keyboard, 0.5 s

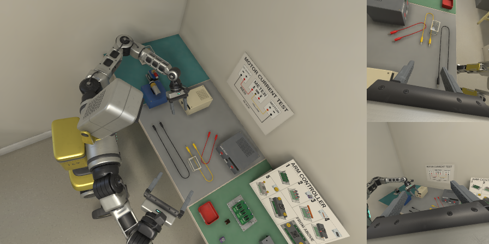R 147 801 171, 51 7 86, 86 -11 -50, 110. L 228 1133 657, 30 77 -57, -88 0 -47, 68. Base. Camera 2164, 19 87 45, 98 -22 0

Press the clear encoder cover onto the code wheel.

L> d50 s107 e1
